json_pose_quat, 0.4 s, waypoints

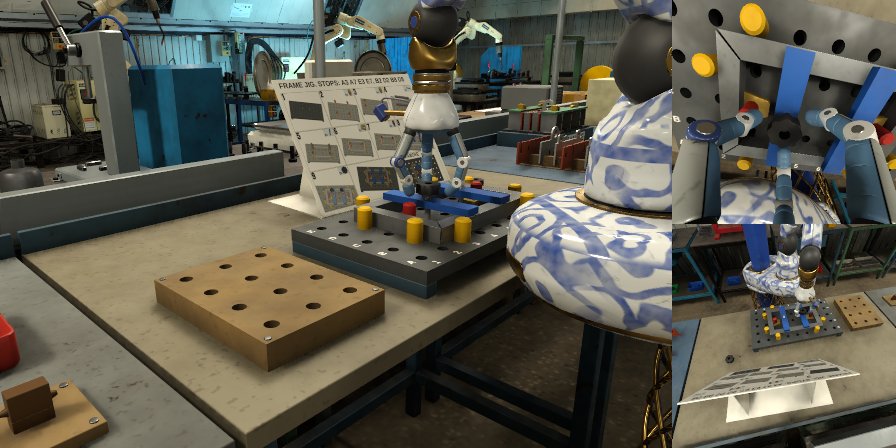R 292 -216 101, 0 0 -100, -90 -44 0, 56, tips 0 -36 147, 31 19 147, -31 18 147. Base. Camera 432 638 298, 2 -96 -29, -100 -1 -2
{"arm": {"position": [0.292, -0.216, 0.101], "rotation": [0.001, 0.849, -0.529, -0.001], "gripper": 0.056, "thumb": [0.000, -0.036, 0.147], "index": [0.031, 0.019, 0.147], "middle": [-0.031, 0.018, 0.147]}, "base": [0.000, 0.000, 0.000]}

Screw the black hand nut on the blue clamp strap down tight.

{"arm": {"position": [0.292, -0.216, 0.100], "rotation": [0.003, 0.991, -0.132, 0.000], "thumb": [0.000, -0.036, 0.146], "index": [0.031, 0.018, 0.147]}}
